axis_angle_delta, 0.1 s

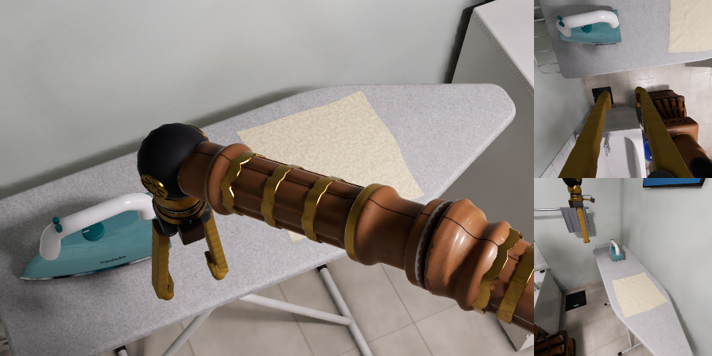R 653 426 1134, 0 1 -100, 0 -100 -1, 65. Camera 59 565 2385, 48 -22 -85, -41 -91 0

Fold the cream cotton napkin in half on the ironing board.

position: 2.2 -4.3 -1.8; rotation: -0.99 0.15 -0.02 0.7; gripper: 3.7
